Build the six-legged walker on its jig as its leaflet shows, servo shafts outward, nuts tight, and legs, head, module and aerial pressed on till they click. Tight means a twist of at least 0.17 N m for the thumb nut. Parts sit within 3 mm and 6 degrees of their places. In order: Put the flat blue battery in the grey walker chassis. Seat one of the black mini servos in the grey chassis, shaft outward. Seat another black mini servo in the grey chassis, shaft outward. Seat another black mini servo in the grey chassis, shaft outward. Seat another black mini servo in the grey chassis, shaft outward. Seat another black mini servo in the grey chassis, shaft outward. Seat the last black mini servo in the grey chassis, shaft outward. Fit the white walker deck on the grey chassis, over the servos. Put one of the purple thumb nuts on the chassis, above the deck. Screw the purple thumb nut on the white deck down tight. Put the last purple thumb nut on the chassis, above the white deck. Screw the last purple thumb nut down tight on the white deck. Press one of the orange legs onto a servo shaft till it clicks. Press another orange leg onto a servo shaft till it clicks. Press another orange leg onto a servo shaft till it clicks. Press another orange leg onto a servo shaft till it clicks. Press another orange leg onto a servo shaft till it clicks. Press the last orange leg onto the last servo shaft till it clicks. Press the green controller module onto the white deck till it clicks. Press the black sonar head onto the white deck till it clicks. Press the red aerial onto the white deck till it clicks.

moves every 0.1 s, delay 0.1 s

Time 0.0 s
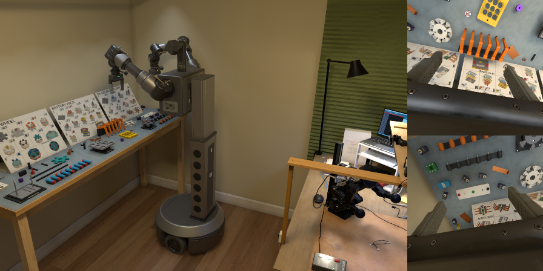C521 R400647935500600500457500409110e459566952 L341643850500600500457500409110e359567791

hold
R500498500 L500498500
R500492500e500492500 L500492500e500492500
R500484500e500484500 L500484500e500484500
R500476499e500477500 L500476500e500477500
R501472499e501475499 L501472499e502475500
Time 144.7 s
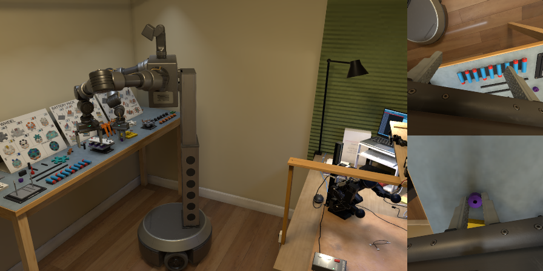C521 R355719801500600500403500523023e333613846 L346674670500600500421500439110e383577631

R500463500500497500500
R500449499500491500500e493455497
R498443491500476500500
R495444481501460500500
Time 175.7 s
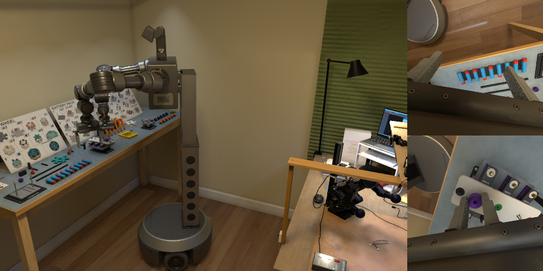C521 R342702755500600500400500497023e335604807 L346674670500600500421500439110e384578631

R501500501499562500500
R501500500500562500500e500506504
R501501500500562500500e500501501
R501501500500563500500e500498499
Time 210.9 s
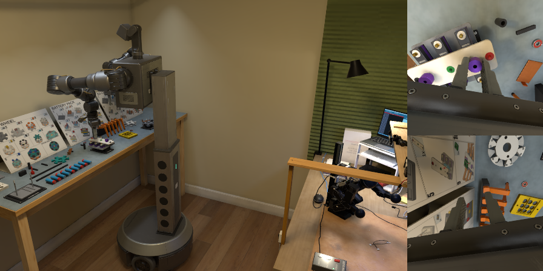C521 R323676879500600500599500483034e365581914 L320701766500600500468500595022e288601723

L501500499500562500500
L501500499500562500500
L501500499500562500500
L500500499500562500500e501489507
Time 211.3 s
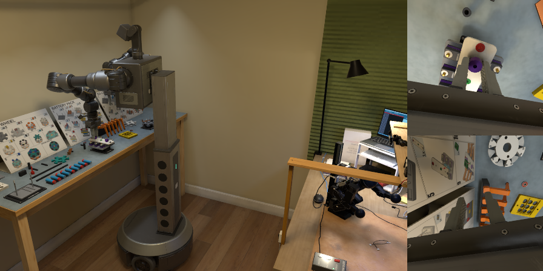C521 R323676879500600500599500483034e365581914 L320701766500600500543500590022e288598725

L500500499500562500500
L500500499500562500500
L500500499500563500500
L500500499500563500500
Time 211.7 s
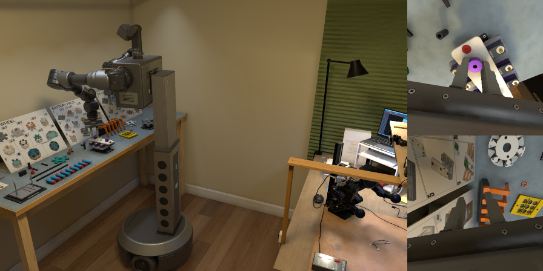C521 R323676879500600500599500483034e365581914 L320701766500600500597500525022e288595728

L500500499500563500500e500501499
L500500499500563500500
L500500499500563500500
L500500500500563500500e500497502
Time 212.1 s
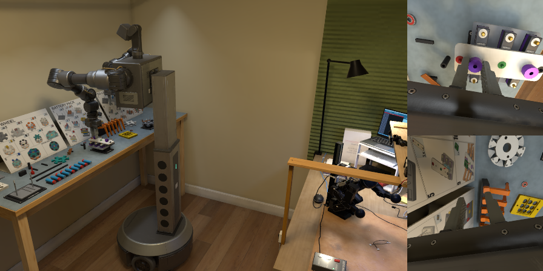C521 R323676879500600500599500483034e365581914 L320701765500600500581500442022e289594728

L500500500500562500500e500503498
L500500500500561500500
L500500500500558500500
L500500500500538500500
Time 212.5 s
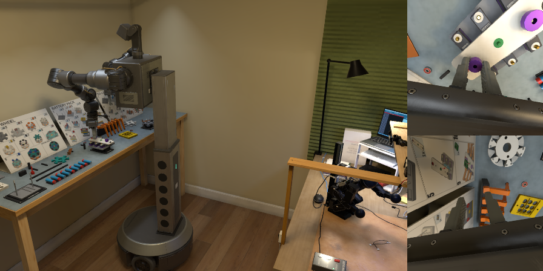C521 R323676879500600500599500483034e365581914 L320701765500600500507500400022e289594729

L500500500500515500500
hold
hold
L500500500500494500510
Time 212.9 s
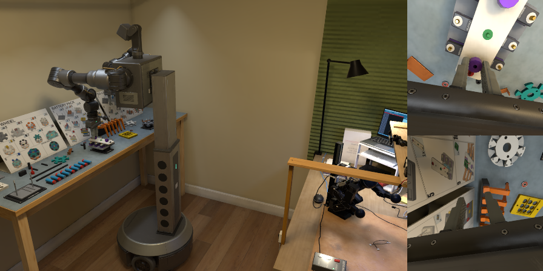C521 R323676879500600500599500483034e365581914 L320701765500600500473500404022e289593730

L500500500500485500500
L500500500500467500500
L500500499500451500500
L500500500500441500500e498507494
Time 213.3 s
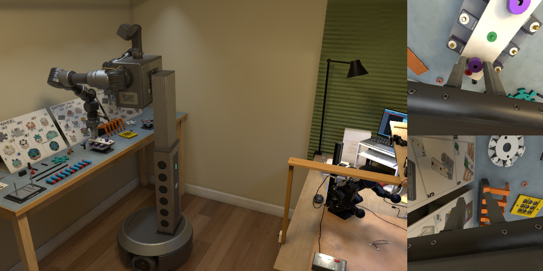C521 R323676879500600500599500483034e365581914 L320701766500600500495500400032e289594729

L500500500500439500500
L500500500500439500500
L500500500500439500500
L500500500500439500500e500507496
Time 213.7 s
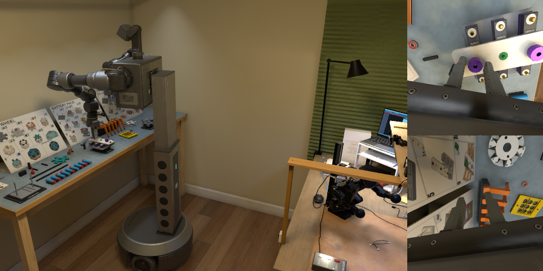C521 R323676879500600500599500483034e365581914 L319701765500600500571500430032e288597726

L500500499500439501500
L500500500500439501500
L501500500500440500500
L500500500500439500500
